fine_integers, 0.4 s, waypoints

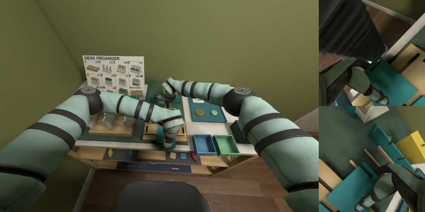R 537 -25 855, -55 0 -84, 84 -1 -55, 80, tips 12 -7 104, 18 87 105, 3 85 106. L 372 -24 853, 54 -1 -84, 84 0 54, 80, tips 12 7 104, 18 -87 105, 4 -85 105. Base. Camera 132 3 1386, 66 3 -75, 4 -100 0
53739,-2471,85475,-19033,-18840,5644,8039,1221,-671,10435,1785,8717,10492,347,8539,10581,37178,-2367,85269,19004,18909,5495,8033,1248,670,10439,1794,-8698,10453,364,-8549,10531,0,0,0

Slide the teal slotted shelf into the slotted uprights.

53547,-2491,86576,-19010,-18826,5669,7742,1226,-677,10434,1794,8001,10696,349,8516,10579,37281,-2298,86412,18980,18886,5519,7711,1255,660,10491,1738,-8012,10720,370,-8604,10536,6,-20,0
